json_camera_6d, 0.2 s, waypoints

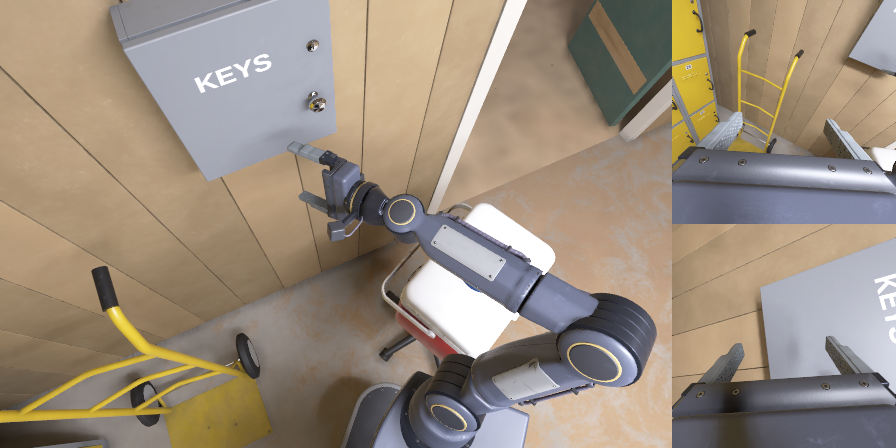R -64 -93 787, -80 -39 45, -10 -66 -74, 110. L -79 597 521, -59 -50 63, 70 -71 9, 110. Camera 1970, -4 -40 -92
{"right": {"position": [-0.064, -0.093, 0.787], "rotation": [-0.587, 0.642, -0.493, -0.102, -0.663, -0.742], "gripper": 0.110}, "left": {"position": [-0.079, 0.597, 0.521], "rotation": [-0.404, -0.491, -0.772, 0.696, -0.713, 0.090], "gripper": 0.110}}

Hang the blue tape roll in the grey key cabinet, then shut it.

{"right": {"position": [-0.039, -0.122, 0.771], "rotation": [-0.712, 0.605, -0.357, -0.056, -0.555, -0.830], "gripper": 0.110}, "left": {"position": [-0.079, 0.597, 0.521], "rotation": [-0.403, -0.491, -0.772, 0.696, -0.713, 0.090], "gripper": 0.110}}
